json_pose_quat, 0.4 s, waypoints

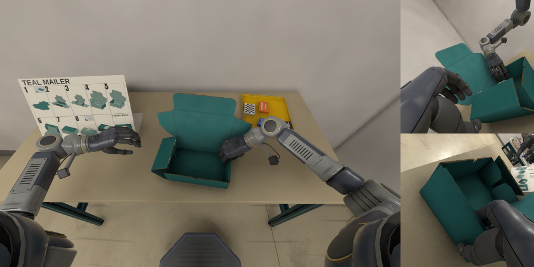R 443 -121 880, 12 8 -99, -21 98 5, 10, tips 15 34 125, 21 62 126, 4 56 126, -12 53 122, -28 55 109. L 432 247 988, 18 -67 -72, -17 70 -70, 42, tips 15 -17 124, 21 -74 126, 4 -74 125, -12 -75 122, -27 -78 110. Base. Head 0 52. Camera 108 0 1491, 61 0 -79, 0 -100 0
{"right": {"position": [0.443, -0.121, 0.880], "rotation": [0.065, -0.103, 0.992, 0.034], "gripper": 0.010, "thumb": [0.015, 0.034, 0.125], "index": [0.021, 0.062, 0.126], "middle": [0.004, 0.056, 0.126], "ring": [-0.012, 0.053, 0.122], "little": [-0.028, 0.055, 0.109]}, "left": {"position": [0.432, 0.247, 0.988], "rotation": [0.049, -0.115, 0.920, -0.373], "gripper": 0.042, "thumb": [0.015, -0.017, 0.124], "index": [0.021, -0.074, 0.126], "middle": [0.004, -0.074, 0.125], "ring": [-0.012, -0.075, 0.122], "little": [-0.027, -0.078, 0.110]}, "base": [0.000, 0.000, 0.000], "head": [0.000, 0.907]}

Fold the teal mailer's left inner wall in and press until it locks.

{"right": {"position": [0.444, -0.121, 0.880], "gripper": 0.000, "thumb": [0.019, 0.066, 0.110], "index": [0.020, 0.046, 0.120], "middle": [0.004, 0.047, 0.122], "little": [-0.027, 0.055, 0.109]}, "left": {"position": [0.433, 0.248, 0.988], "rotation": [0.048, -0.116, 0.920, -0.371], "gripper": 0.035, "thumb": [0.015, -0.022, 0.124], "index": [0.021, -0.072, 0.126], "middle": [0.004, -0.072, 0.125], "ring": [-0.012, -0.072, 0.122], "little": [-0.027, -0.074, 0.109]}}
